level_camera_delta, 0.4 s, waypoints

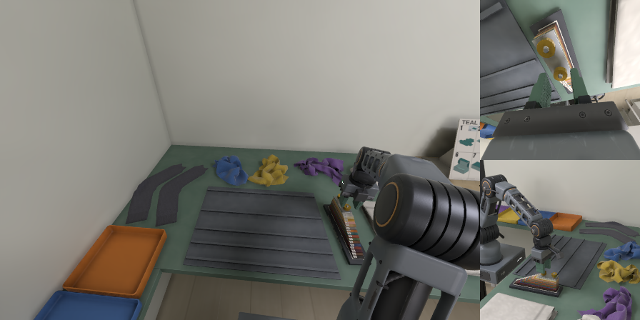R 392 506 429, 0 100 0, 97 0 -23, 36. Base. Camera 628, 0 60 80, 100 0 0

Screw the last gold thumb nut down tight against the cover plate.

R502448482500490500521 B500500500
